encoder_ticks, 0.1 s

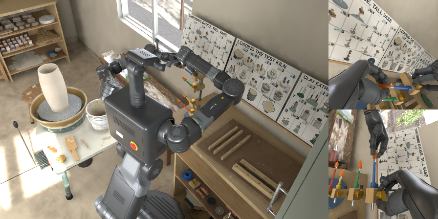R joints 106 11 -79 99 64 -90 34, 463 50 392, 31 -33 -89, 73 69 0, 17, tips 15 32 124, 24 65 125, 6 63 124, -10 43 57, -22 42 51. L joints 55 59 -44 93 130 -50 24, 500 183 358, -23 -93 -28, -97 24 0, 7, tips 15 -36 124, 24 -57 125, 7 -59 125, -10 -42 57, -22 -41 52. Torso joints 384. Base. Camera -620 -736 1315, 54 51 -67, 69 -73 0
3257,2175,1150,3176,2782,1023,2440,17,15,32,124,24,65,125,6,63,124,-10,43,57,-22,42,51,2678,2715,1550,3104,3522,1484,2321,7,15,-36,124,24,-57,125,7,-59,125,-10,-42,57,-22,-41,52,384,0,0,2048

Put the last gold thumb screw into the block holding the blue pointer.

3256,2172,1148,3171,2780,1025,2438,3,16,55,115,22,52,121,6,55,121,-11,43,56,-22,42,51,2693,2719,1526,3112,3529,1499,2322,0,19,-60,115,21,-43,121,6,-49,120,-10,-43,57,-22,-42,51,384,0,0,2048
